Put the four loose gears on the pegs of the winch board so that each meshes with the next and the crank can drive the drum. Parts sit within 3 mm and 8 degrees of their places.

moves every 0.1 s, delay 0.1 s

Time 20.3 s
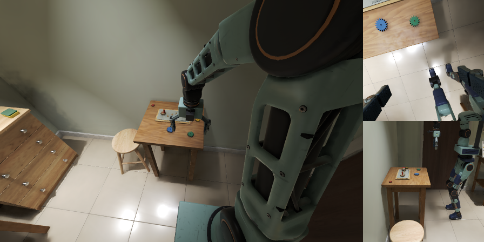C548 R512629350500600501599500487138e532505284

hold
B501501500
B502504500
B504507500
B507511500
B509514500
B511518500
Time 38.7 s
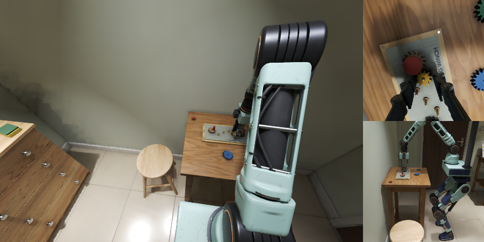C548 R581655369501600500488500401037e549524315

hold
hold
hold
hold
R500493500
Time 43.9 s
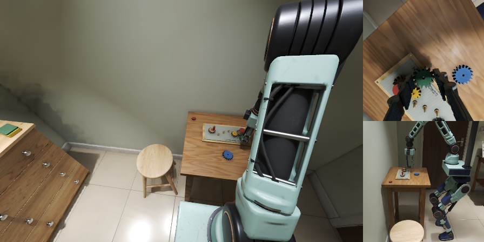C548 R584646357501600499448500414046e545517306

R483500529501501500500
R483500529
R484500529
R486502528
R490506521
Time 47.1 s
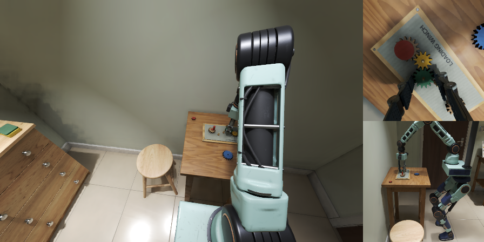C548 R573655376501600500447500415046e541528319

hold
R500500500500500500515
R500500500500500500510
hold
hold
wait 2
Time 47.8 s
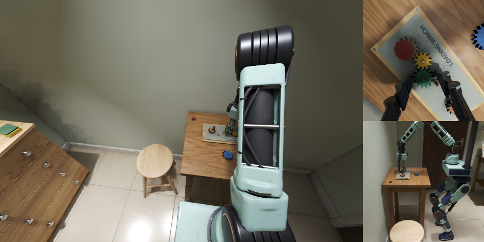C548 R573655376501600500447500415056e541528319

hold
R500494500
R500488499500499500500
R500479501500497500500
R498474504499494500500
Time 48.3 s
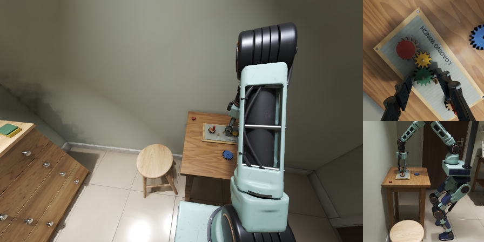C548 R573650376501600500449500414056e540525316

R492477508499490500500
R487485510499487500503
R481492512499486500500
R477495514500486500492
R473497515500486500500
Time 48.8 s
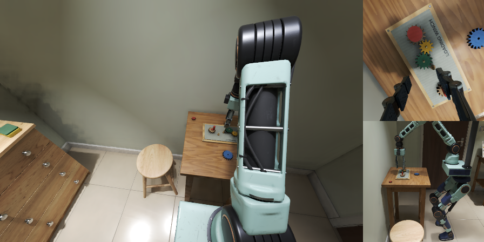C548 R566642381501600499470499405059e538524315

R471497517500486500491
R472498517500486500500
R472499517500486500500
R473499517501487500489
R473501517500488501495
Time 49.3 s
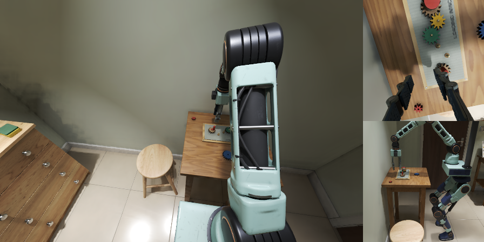C548 R550641390501600500496500400048e533527318

R473503515500488501500
R472505515500488500500
R472507513501489500500
R472510513501489500500
R473512512500489500500
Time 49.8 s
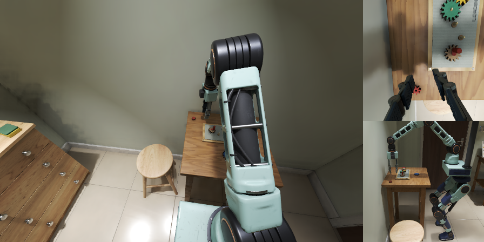C548 R536644398501600500517499402044e528533323

R473513512500490500503
R475515510500491501500
R480517508500493501494
R485521506501494500500
R489524505501495500500
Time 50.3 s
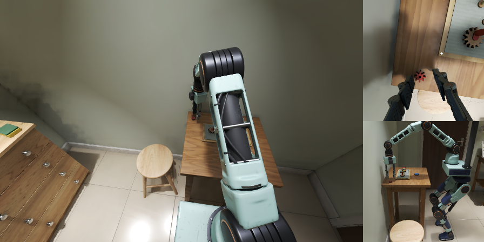C548 R524653403501600499533499405042e524541328

R494522503
R499516501
R500508500
hold
hold
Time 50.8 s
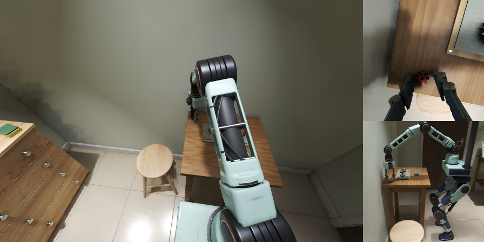C548 R522660404501600500535499406042e523545330

R500500500
hold
R499499501
R498497502500500500494
R499497502
R500499501
hold
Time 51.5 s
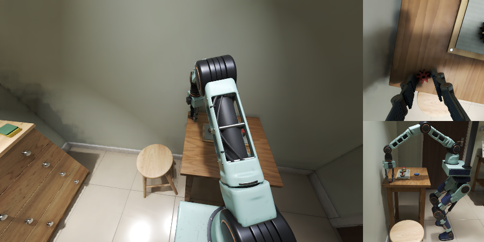C548 R522659405501600500535500406036e523545330

hold
R500500500500500500486
hold
hold
hold
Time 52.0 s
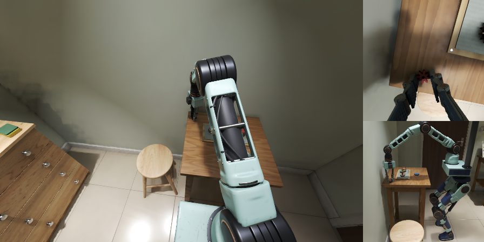C548 R522659405501600500535499406027e523545330

R500500500500500500494
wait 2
R501492499
R502484498
R504477497
R508475495500501500500
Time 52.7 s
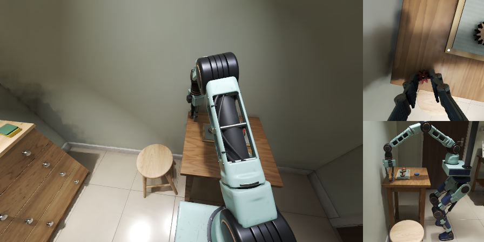C548 R523654404501600500535500406027e523541328

R516476489500502500500
R523479483500503500500
R526484481499503501500
R528488480499503500500
R528492481499503500500
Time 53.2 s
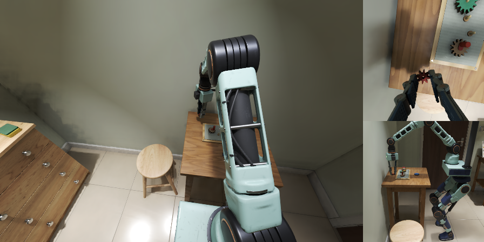C548 R535643395500600500530500405027e529530320

R527494481500503500500
R528497481499503500500
R528498481499503500500
R529499481500503500500
R528499482500502500500
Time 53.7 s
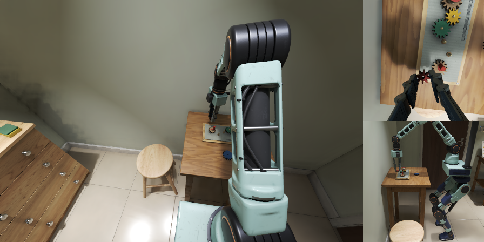C548 R550642385500600500525500403027e535523314

R527500481500502499500
R526502480499502499500
R524507480499502500500
R521512482
R513516487500501500500
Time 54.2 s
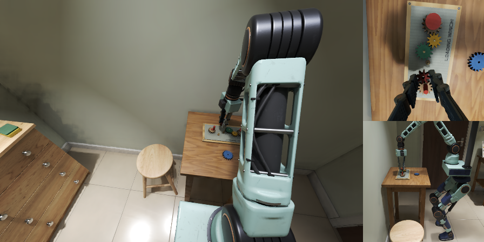C548 R563644375500600500521500402027e541520311

R505516494
R502511498
hold
hold
hold
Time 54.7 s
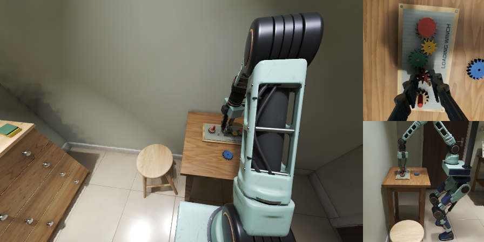C548 R565649373500600500521500402027e542521312

hold
R501500500
R502501500500499500500
R502503501
R502504501
R501504500
R500505500
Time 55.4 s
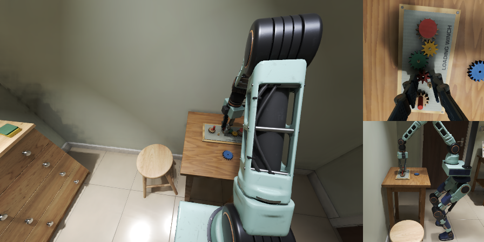C548 R566650373500600500522500402027e543522313

R499505500
R500505500
R500505500
R500505500500499499500
R501505500
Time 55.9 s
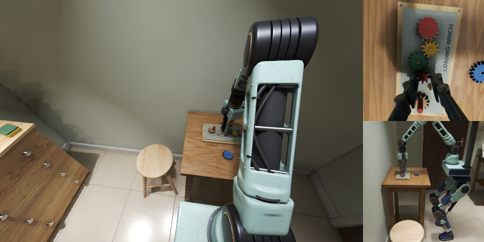C548 R566653373500600500522500402027e543523314

R501505500500498500500
R501504500500497501500
R500504500500496500500
R500504500500496499500
R501503500500497499500
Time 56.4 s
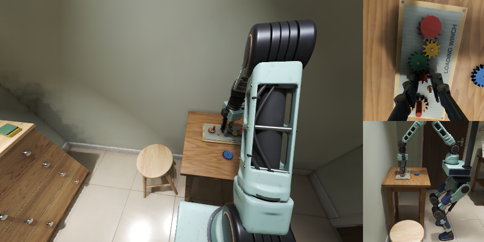C548 R566655373501600500527500404027e543524315

R501501500500498500500
hold
hold
R500501500500500500514
R500501500500500500511
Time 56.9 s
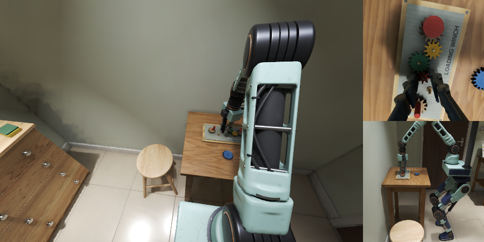C548 R566655373501600500530500404028e544524315

R500501500
hold
hold
hold
R500493499
R500486499
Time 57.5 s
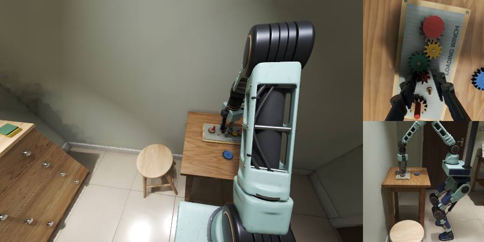C548 R566655373501600500530500404038e544524315

R500479495501502500500
R500477490500504500509
R500483483500506500500
R499493478500508500518
R499499473500509500500
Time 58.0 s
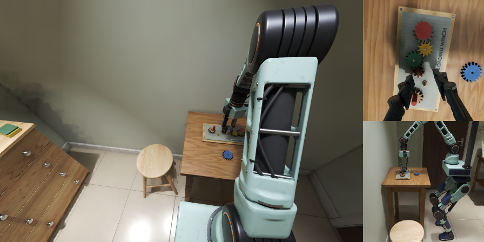C548 R566646367501600501523500403051e542517306

R499501469499509500509
R498502468499508500500
R498503469499508500500
R499504470500508500500
R499506471500507500503
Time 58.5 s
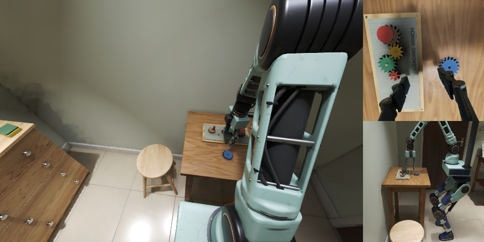C548 R565647351501600500507500400067e541511298

R499509471499506500500
R499513473499506500500
R499518478500505500500
R499521485
R500520493
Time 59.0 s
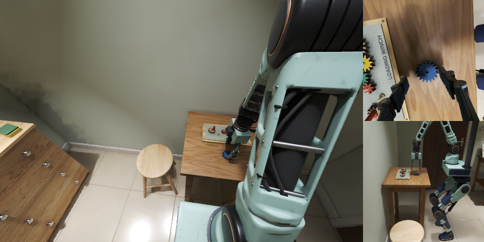C548 R564654337501600501496501400070e542511297

R500516498
R500509500
hold
hold
hold
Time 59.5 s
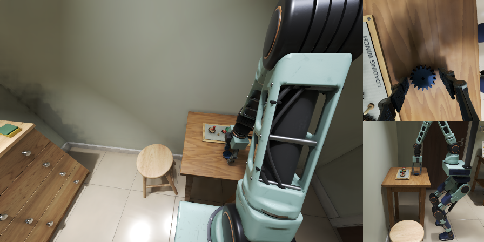C548 R564659336501600500496500400070e543513300

R500500500500501500481
hold
hold
hold
hold
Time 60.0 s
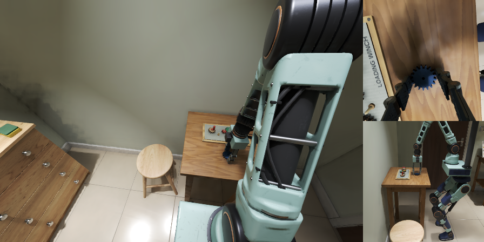C548 R564659336501600500495501400056e543513300

hold
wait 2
R500492501
R500484502
R499480505
R498480511
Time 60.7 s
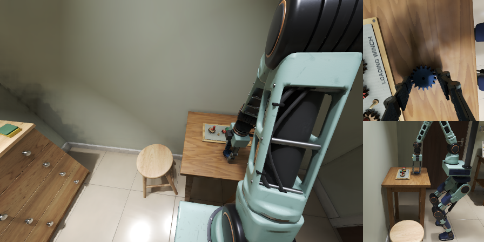C548 R564654338501600501495501400056e542510296

R496483521499502500500
R494487529499503501500
R492492533499504501500
R492495535500504500500
R493498533501504500500
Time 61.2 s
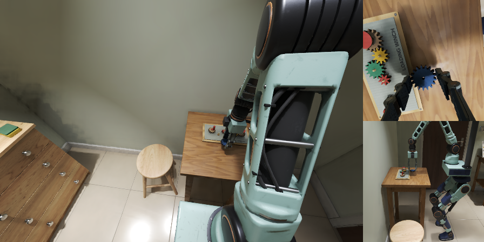C548 R561647352500600499490499400056e538512300

R494499532501505500500
R494499531501504500500
R494500529500502500500
R495504522
R497507515
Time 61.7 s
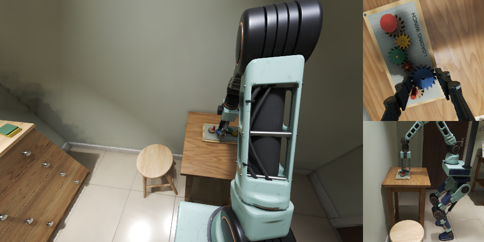C548 R557648368500600499485499401056e535519309

R498505508
R499502502501501500500
hold
hold
hold
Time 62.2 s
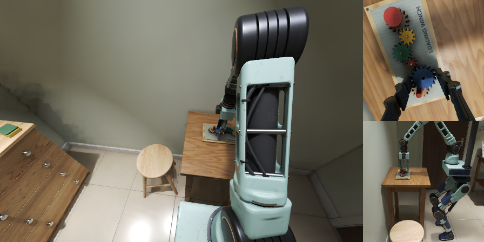C548 R557649370500600500484500401056e535520310

R500501500
R501502499
R501503498
R500503498501500500500
R500504499
R500504499
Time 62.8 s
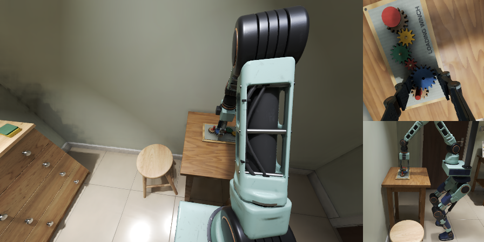C548 R557651369500600500484501401056e535520311

R500504500
R500504500
R500505499
R500505499
R500505499
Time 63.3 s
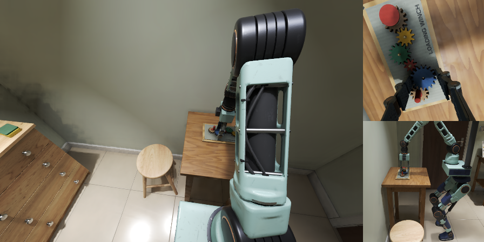C548 R557653369501600501484501401056e535521312

R500504500
R500505500
R500505500
hold
R500502500
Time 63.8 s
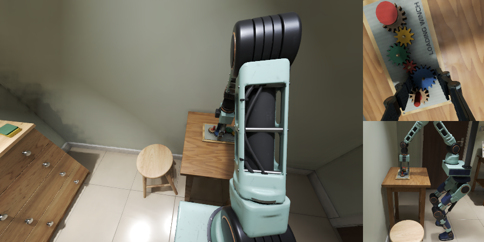C548 R557655369500600500484501401056e536522313

hold
hold
R500500500
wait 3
R500500500500500500515
R500500500500500500511
hold
hold
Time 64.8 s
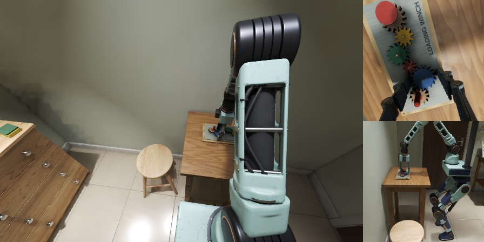C548 R557655369500600500484500401066e536522313

hold
hold
R500494500
R500488500
R501481500
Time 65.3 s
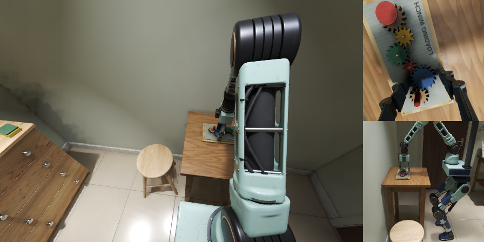C548 R557654369500600500484500401067e535521311

R502476499500500500515
R502473497
R503474495499500500540
R505477492499500500529
R506479490500499500540
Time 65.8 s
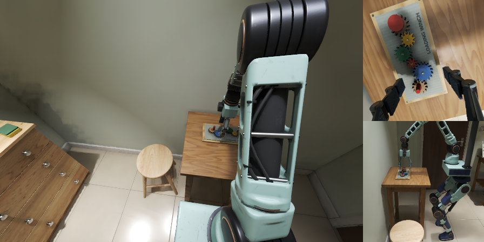C548 R558640368501600500484500401102e535514303

R509482485500497500529
R511484483499496500500
R511488484499496500500
R508493488500497500500
R504497493
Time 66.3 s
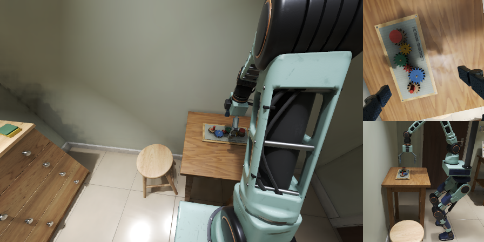C548 R563632360500600500490501401138e538509294

hold
hold
hold
hold
hold
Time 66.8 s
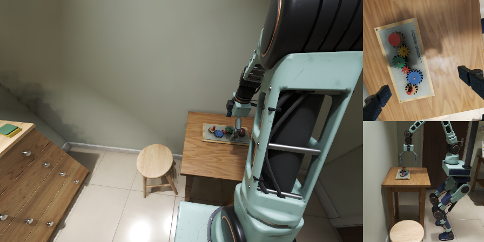C548 R564632359500600500490500400138e538509294

hold
hold
hold
hold
hold
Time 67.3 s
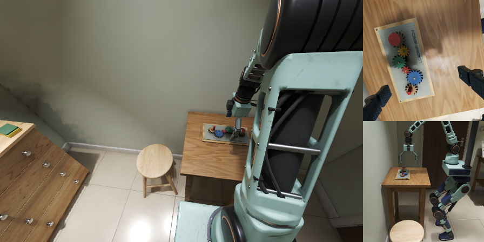C548 R564632359500600500490500400138e538509294

hold
hold
hold
hold
hold
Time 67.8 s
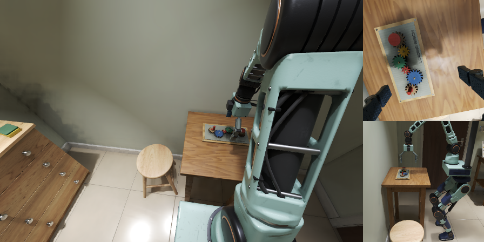C548 R564632359500600500490500400138e538509294

done
